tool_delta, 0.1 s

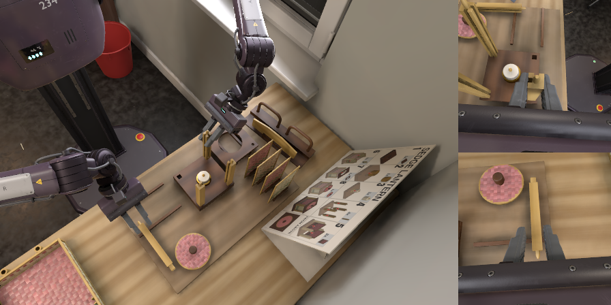R -173 864 220, 42 76 -49, -75 -1 -66, 25. L -9 790 447, -53 72 -45, -64 0 77, 17. Base. Camera 943, 6 89 46, 100 -7 0

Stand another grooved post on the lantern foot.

L496500503500500500483
